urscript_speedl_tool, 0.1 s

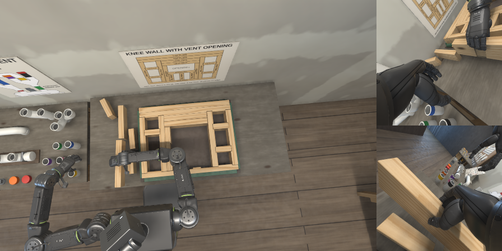R -450 1313 22, 1 100 1, -99 1 -14, 28, tips 15 15 104, 16 59 105, 3 51 106, -10 50 102, -23 55 92. L -658 1211 16, 1 100 0, -39 0 -92, 48, tips 13 -9 104, 18 -70 105, 3 -69 105, -10 -70 102, -23 -72 92. Base. Camera 1460, 0 98 20, 100 0 0

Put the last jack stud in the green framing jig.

speedl(in_tool([0.008, -0.010, -0.078, 0.00, 0.00, 0.00]), a=5) # right
rq_move(215) # right
set_thumb([0.000, 0.000, 0.000]) # right
set_index([0.000, 0.000, 0.000]) # right
set_middle([0.000, 0.000, 0.000]) # right
set_ring([0.000, 0.000, 0.000]) # right
set_little([0.000, 0.000, 0.000]) # right
speedl(in_tool([0.000, 0.000, 0.000, 0.00, 0.00, 0.00]), a=5) # left
rq_move(102) # left
set_thumb([0.000, 0.000, 0.000]) # left
set_index([0.000, 0.000, 0.000]) # left
set_middle([0.000, 0.000, 0.000]) # left
set_ring([0.000, 0.000, 0.000]) # left
set_little([0.000, 0.000, 0.000]) # left
set_base([0.000, 0.000, 0.00])
